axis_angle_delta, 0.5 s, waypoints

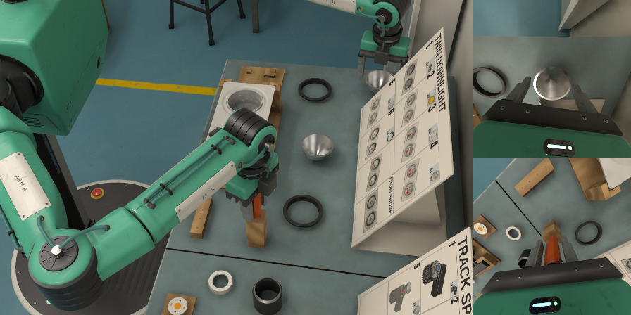R 574 -248 915, 0 0 -100, 41 91 0, 38. L 807 250 853, 0 0 -100, 98 -17 0, 87. Base. Camera 738 -957 1868, -18 65 -74, 98 19 -6

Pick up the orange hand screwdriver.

right position: 0.0 0.0 0.1; gripper: 0.0
left position: 0.0 0.0 0.0
base: 0.0 0.0 0.0
